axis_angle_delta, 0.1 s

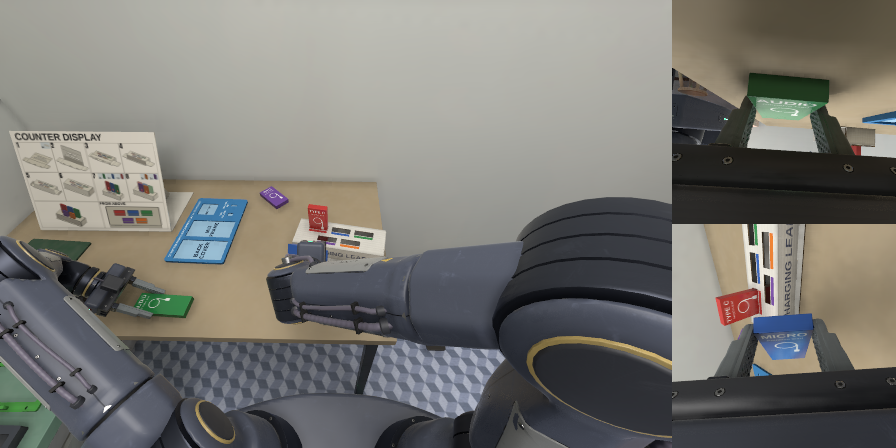R 399 51 968, 71 -6 -70, -71 1 -71, 52. L 366 477 819, -3 -79 -61, 100 -4 0, 52. Base. Head 2 47. Camera 52 5 1467, 68 2 -73, 3 -100 0

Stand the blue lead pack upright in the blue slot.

right position: 1.0 -0.6 0.6; rotation: -0.74 0.05 0.67 8.2; gripper: 4.6
left position: 0.0 0.0 0.0; gripper: 4.6
base: 0.0 0.0 0.0
